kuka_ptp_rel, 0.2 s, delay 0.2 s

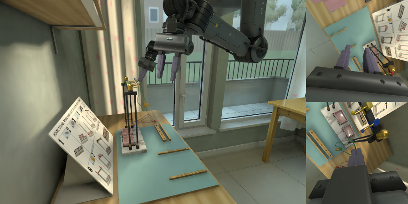R joints -20 26 -22 124 -18 -63 -20, 360 -139 330, 49 20 -85, 85 -34 41, 0. L joints -16 -4 9 133 -1 -107 -134, 342 285 404, 16 0 -99, 81 -57 13, 34. Torso joints 770. Base. Camera 503 761 472, -22 -93 -30, -97 24 -2

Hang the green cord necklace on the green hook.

R: PTP_REL {A1 12.78, A2 -0.67, A3 -13.90, A4 -2.38, A5 4.54, A6 -10.39, A7 -0.38}
R: GRIP(0.0)
L: PTP_REL {A1 -0.10, A2 -0.02, A3 0.01, A4 0.05, A5 0.00, A6 0.01, A7 -0.02}
